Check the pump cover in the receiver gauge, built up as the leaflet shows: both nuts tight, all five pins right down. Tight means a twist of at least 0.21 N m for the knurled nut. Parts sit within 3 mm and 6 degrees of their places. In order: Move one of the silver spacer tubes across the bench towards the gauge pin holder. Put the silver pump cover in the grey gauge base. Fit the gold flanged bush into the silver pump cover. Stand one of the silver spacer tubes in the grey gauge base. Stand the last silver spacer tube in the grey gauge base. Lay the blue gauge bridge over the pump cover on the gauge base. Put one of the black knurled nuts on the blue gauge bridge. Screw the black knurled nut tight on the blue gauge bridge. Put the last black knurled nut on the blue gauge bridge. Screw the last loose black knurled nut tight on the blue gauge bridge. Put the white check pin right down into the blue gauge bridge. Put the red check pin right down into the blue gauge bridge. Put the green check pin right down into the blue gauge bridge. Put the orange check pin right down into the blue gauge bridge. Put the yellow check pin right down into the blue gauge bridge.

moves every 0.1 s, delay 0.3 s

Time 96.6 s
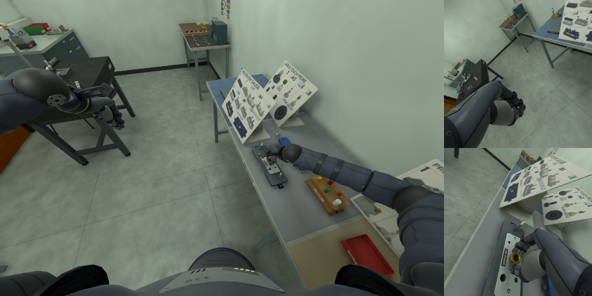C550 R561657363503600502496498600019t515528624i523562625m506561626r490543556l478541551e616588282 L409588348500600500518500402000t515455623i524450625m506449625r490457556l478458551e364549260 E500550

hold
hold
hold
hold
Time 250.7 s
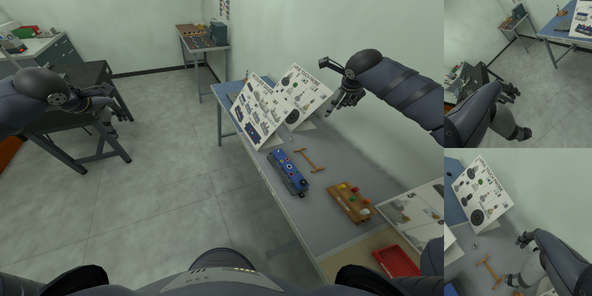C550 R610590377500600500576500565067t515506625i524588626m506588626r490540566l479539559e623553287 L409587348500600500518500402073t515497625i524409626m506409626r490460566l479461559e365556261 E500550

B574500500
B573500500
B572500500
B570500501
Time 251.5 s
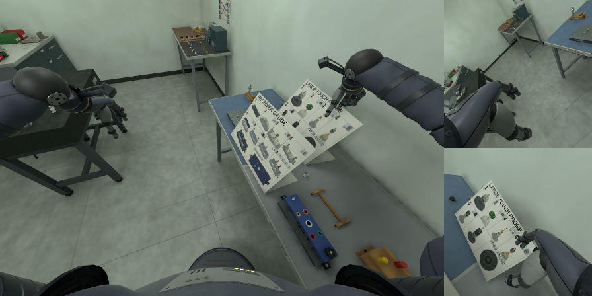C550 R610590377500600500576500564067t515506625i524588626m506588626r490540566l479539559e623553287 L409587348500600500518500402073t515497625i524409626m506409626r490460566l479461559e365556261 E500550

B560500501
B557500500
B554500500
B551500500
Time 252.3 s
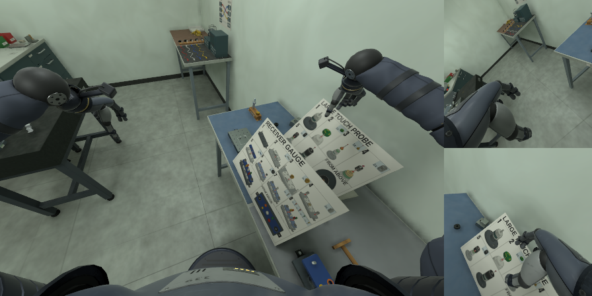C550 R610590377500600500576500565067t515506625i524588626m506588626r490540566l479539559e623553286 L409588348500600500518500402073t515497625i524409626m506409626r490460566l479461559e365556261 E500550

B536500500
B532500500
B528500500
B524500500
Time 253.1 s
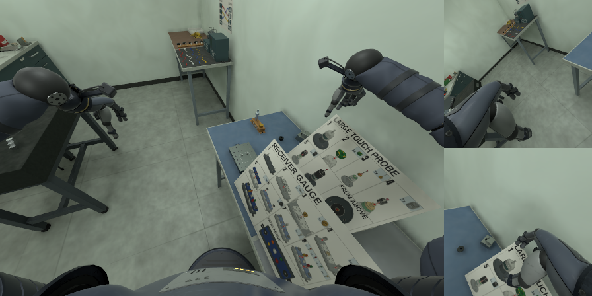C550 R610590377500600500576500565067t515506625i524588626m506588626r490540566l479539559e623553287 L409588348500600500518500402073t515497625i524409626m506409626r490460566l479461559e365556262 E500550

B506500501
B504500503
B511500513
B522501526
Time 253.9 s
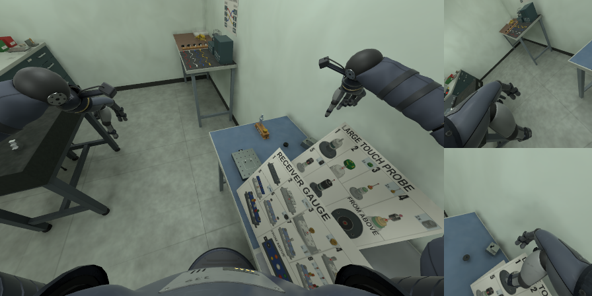C550 R610589378499600501576500564067t515506625i524588626m506588626r490540566l479539559e622553289 L409587349500600501518501402073t515497625i524409626m506409626r490460566l479461559e364556263 E500550

hold
hold
R499500501 L499500501
hold
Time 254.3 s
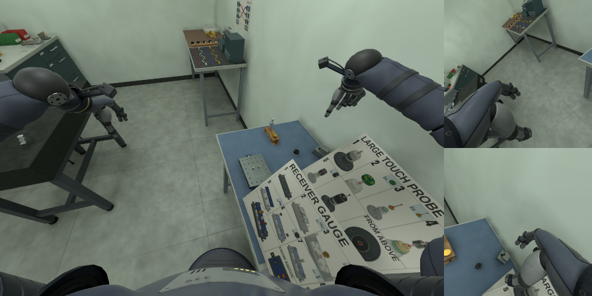C550 R610590376500600499576500564067t515506625i524588626m506588626r490540566l479539559e624553283 L410588347501600499518499402073t515497625i524409626m506409626r490460566l479461559e366556258 E500550

hold
hold
hold
hold
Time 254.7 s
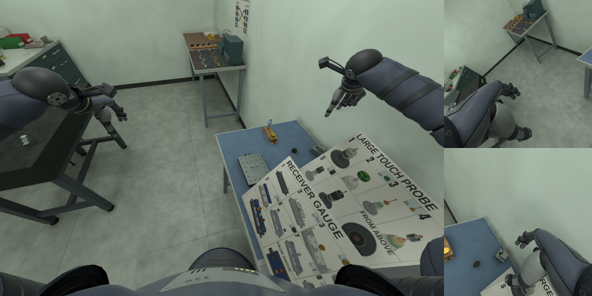C550 R610590377500600500576500565067t515506625i524588626m506588626r490540566l479539559e623553287 L409587349500600500518500402073t515497625i524409626m506409626r490460566l479461559e365556261 E500550

R496511510t500503500i500497500m500497500
R491524522t500504500m500495500
R490539521 L499502503
R493547514t500504500i500497500m500495500
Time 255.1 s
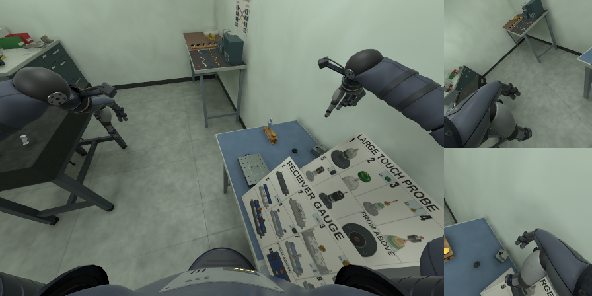C550 R610590377500600500576500564067t515506625i524588626m506588626r490540566l479539559e622553288 L409587349500600500518500402073t515497625i524409626m506409626r490460566l479461559e365556262 E500550

R496552507t500504500i500497500
R497553505i500496500m500497500e492517507
R497554504t500503500i500496500
R496553503t500505500m500496499r500500499
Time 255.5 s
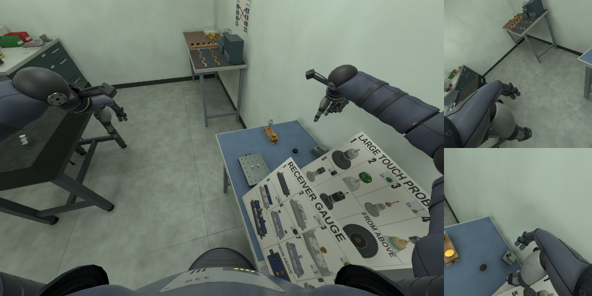C550 R607605384500600499576501564058t515510625i524584626m506582626r490540566l479539559e618559292 L410588348501600500518500402073t515497625i524409626m506409626r490460566l479461559e365556261 E500550

R497554501t500502500i500497500m500498500r499500500
R499552501501501500500t500505499i499496499m500496499r500500499
R500549500t501511498i499492499m500493499r500500497l500500498
R500544500t500501500i500498500m500499500r501500500l500499500
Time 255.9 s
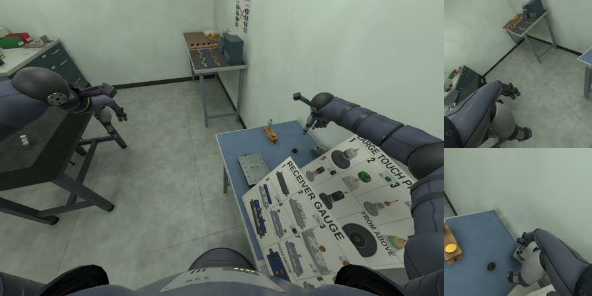C550 R605628386500600500576500564050t515514625i524580626m506579626r490540566l479539559e614567295 L409587349500600500518500402073t515497625i524409626m506409626r490460566l479461559e365556261 E500550

R501535501r500500501l500500501e489513505
R500525501
R500513501
hold
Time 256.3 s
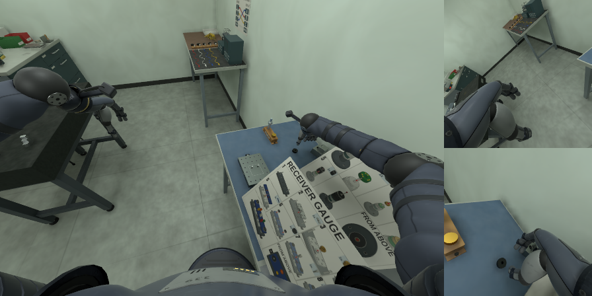C550 R605649387500600500577500564036t515522623i523573625m506573625r490540564l479539558e609577296 L409587349500600500518500402073t515497625i524409626m506409626r490460566l479461559e365556261 E500550

R500499500
hold
hold
hold
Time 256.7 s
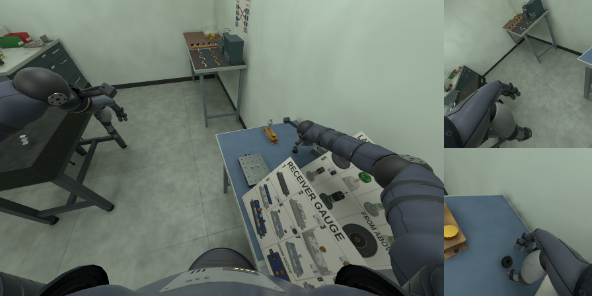C550 R605656387500600500577500564043t515518624i524575626m506576625r490540566l479539560e607579297 L409588349500600500518500402073t515497625i524409626m506409626r490460566l479461559e365556261 E500550

hold
R500509500
R499517500499499500500
R499520500
R500517501
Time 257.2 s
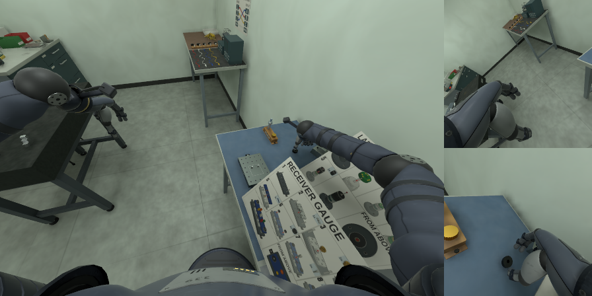C550 R605656387500600501577500564043t515518624i524576626m506576625r490540566l479539560e607579297 L409588349500600500518500402073t515497625i524409626m506409626r490460566l479461559e365556261 E500550

R500514500
R500511499
R500506499
hold
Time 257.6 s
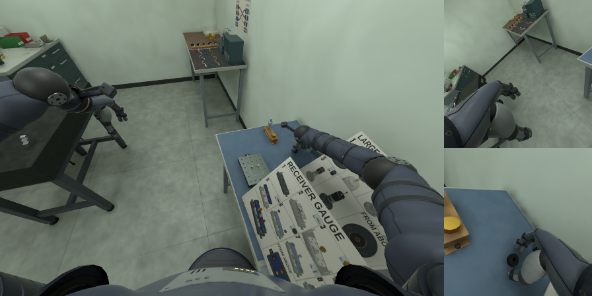C550 R605665387500600499576501565043t515518624i524576626m506576625r490540566l479539560e603584298 L409588349500600500518500402073t515497625i524409626m506409626r490460566l479461559e365556261 E500550

hold
Rt500505500i500495500m500496500
Ri500494500m500495500
Rt500505500i500494500m500495500
Rt500504500i500494500m500495500
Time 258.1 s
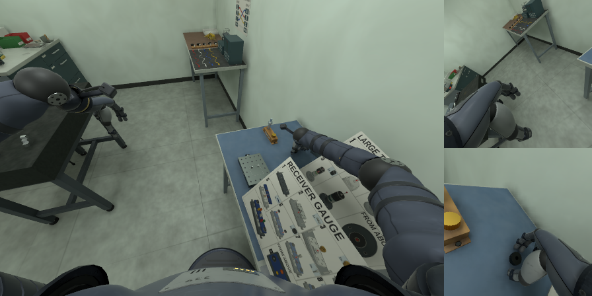C550 R605666387500600500576501564043t515518624i524575626m506576625r490540566l479539560e602585299 L409588349500600500518500402073t515497625i524409626m506409626r490460566l479461559e365556261 E500550

Rt500504500i500494500m500495500
Rt500504500i500494500m500495500
Rt500505500i500494500m500495500
Rt500502500i500498500m500495500
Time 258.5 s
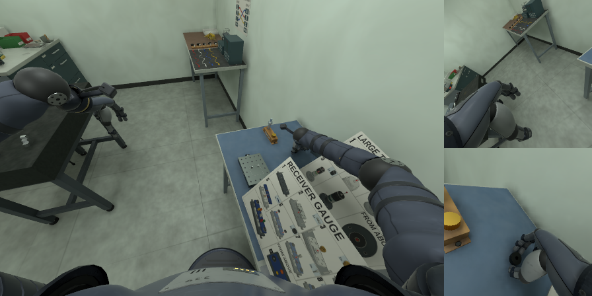C550 R605666387500600500576500564028t515524624i524566626m506568625r490540566l479539560e602585299 L409588349500600500518500402073t515497625i524409626m506409626r490460566l479461559e365556261 E500550

R500500500t500500499m500495500
Rt501507498i499495498m500498498l500500499
Rt501513497i499492498m500497498r500500497l500500497
Rt501514497m500497498l501500497
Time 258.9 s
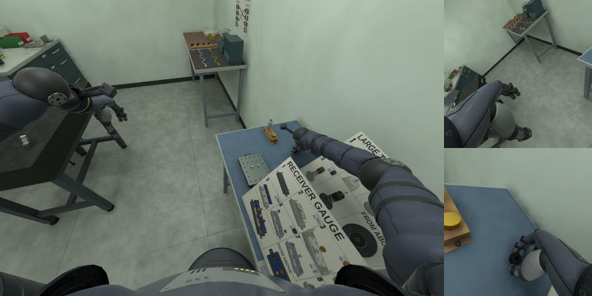C550 R605666387500600500576500564024t515526625i524564626m506564626r490540566l479539560e602585299 L409588349500600500518500402073t515497625i524409626m506409626r490460566l479461559e365556261 E500550

Rr500500497
R500497500r500500497l501501497
R500483499m500496498
R501466498r500500497l500500498
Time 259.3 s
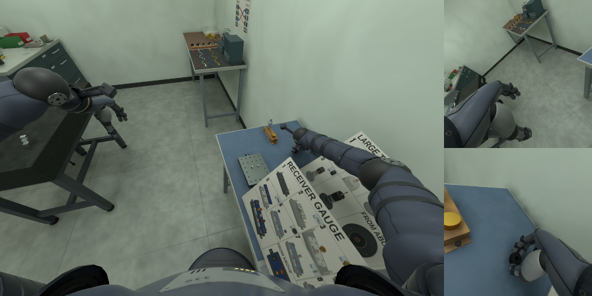C550 R605666387500600500576500564022t515527624i524563626m506564625r490540563l479539557e602585299 L409588349500600500518500402073t515497625i524409626m506409626r490460566l479461559e365556261 E500550

R501453499500497500500m500495498r500500497l500500498e521475494
R499447500500494500500t501513497i498492497l500500498e521472493
R496444500500492500500t502515496i498491497m500494498r500501497l500501498e519474492
R493445500499490500500t502517496l500501498e516476492
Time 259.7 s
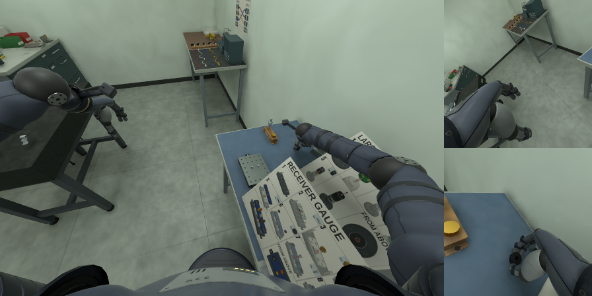C550 R605654387500600500575500566022t515527624i524563626m506564625r490540560l479540554e608578296 L409588349500600500518500402073t515497625i524409626m506409626r490460566l479461559e365556261 E500550

R487445500499488500500e513477493
R481446498500488500500r500501499l500501499e511478494
R476448496500488500500m499493498
R472452494499487500500
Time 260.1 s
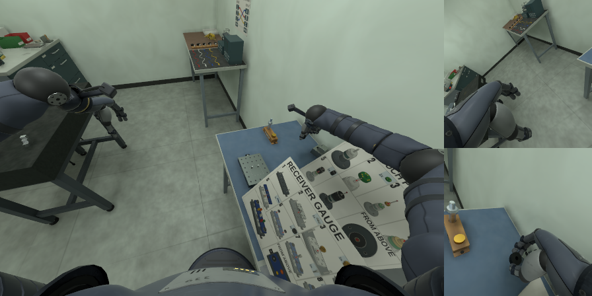C550 R603633387500600500567500574021t515527624i524563626m506564625r490541557l479541552e614570294 L409588349500600500518500402073t515497625i524409626m506409626r490460566l479461559e365556261 E500550

R466456493499487501500i498490497r499502499
R461460493500487501500
R456466493500488500500
R452470493500488500500e490487512
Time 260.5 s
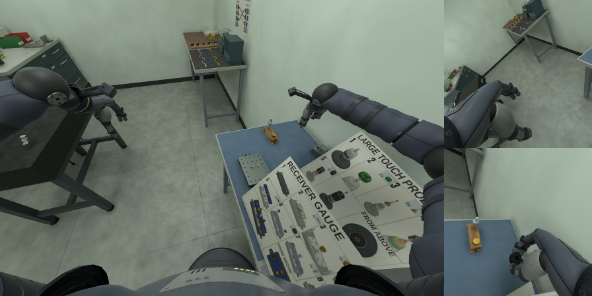C550 R592611385501600500552500585021t515528624i524563626m506564625r490542556l478542551e618562292 L409587349500600500518500402073t515497625i524409626m506409626r490460566l479461559e365556261 E500550

R449476493499488500500e488489513
R448481493499489500500e485492515
R448486492500489500500e483495516
R448488491500490500500e482494516
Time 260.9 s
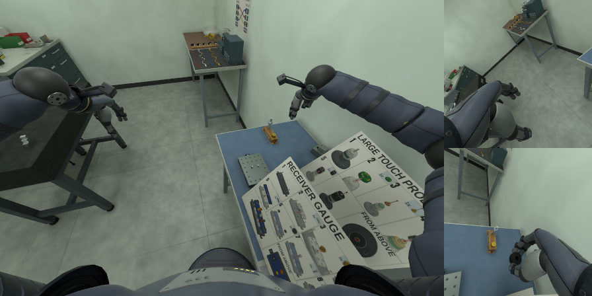C550 R572597381501600500536500593021t515528624i524563626m505564625r490543556l478542551e616557295 L409587349500600500518500402073t515497625i524409626m506409626r490460566l479461559e365556261 E500550

R447491490500490501500e480495517
R446494491500491501500
R445497491500491500500
R445499491500491500500
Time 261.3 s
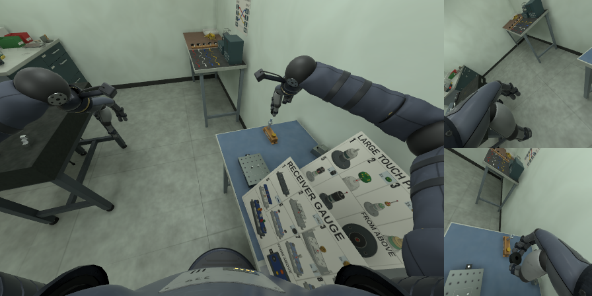C550 R547591377501600500519500598021t515528624i524563626m505564625r490543556l478542551e606553303 L409587349500600500518500402073t515497625i524409626m506409626r490460566l479461559e365556261 E500550

R450500491500492500500
R457499492500493501500e475498514
R469499494500495501500e480497509
R480500496500497500500e487498506
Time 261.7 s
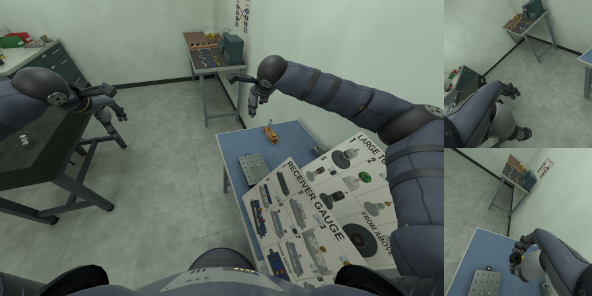C550 R524590373501600500506500600021t515528624i524563626m505564625r490543556l478542551e594553311 L409587349500600500518500402073t515497625i524409626m506409626r490460566l479461559e365556261 E500550

R491500498t501513496i499491497m501495497e493500503
R497500499t501511497i499493498m501496498e498500501
Re500500500
hold
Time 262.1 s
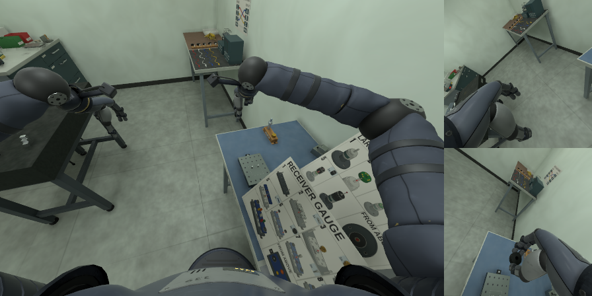C550 R514590371501600500501500600021t515528624i524563626m505564625r490543556l478542551e588553314 L409588349500600500518500402073t515497625i524409626m506409626r490460566l479461559e365556261 E500550

B499500500
B492500496
B478500491
B462500488
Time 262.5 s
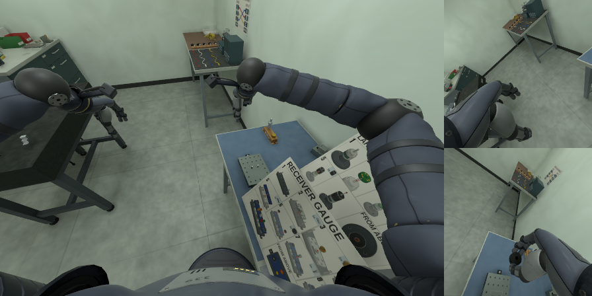C550 R514591371501600500501500600021t515527624i524563626m506564625r490543556l478542551e588553314 L409588349500600500518500402073t515497625i524409626m506409626r490460566l479461559e365556261 E500550

B451500489
B445500485
B444500483
B449500484
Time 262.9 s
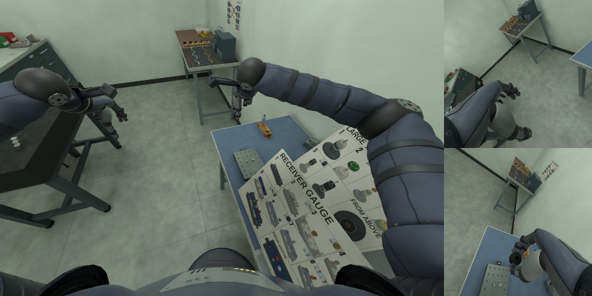C550 R514592370501600499501501600021t515527624i524563626m506564625r490543556l478542551e587553314 L409589348500600499518499402073t515497625i524409626m506409626r490460566l479461559e365556260 E500550

Rt502513497i498492498 B459499487
Rt501512497i499493498 B474499493
B489499497
B493499492
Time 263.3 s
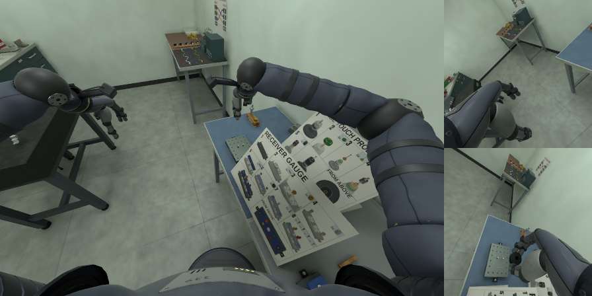C550 R514590372500600501501499600021t515527624i524563626m506564625r490543556l478542551e587553319 L409587349500600501518501402073t515497625i524409626m506409626r490460566l479461559e365556265 E500550

B485499480
R502499499t502514496i498492497m499495498 L502500500 B473500467
Rt502516496i498491497m499494498 B462500457
L504495492 B453501448
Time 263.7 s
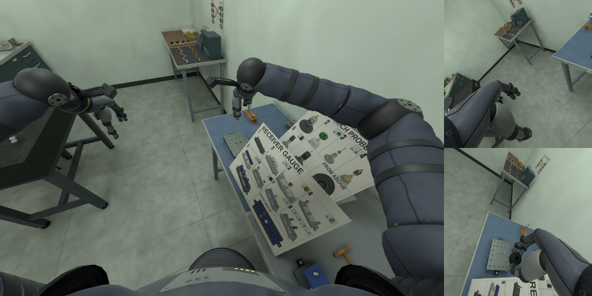C550 R514591371501600500501500600021t515527624i525563626m507564625r490543556l478542551e588553314 L410588348501600500518500402073t515497625i524409626m506409626r490460566l479461559e365556260 E500550

R502496493m500494498 B446502440
B440503432
L499501501 B435503428
B433504425
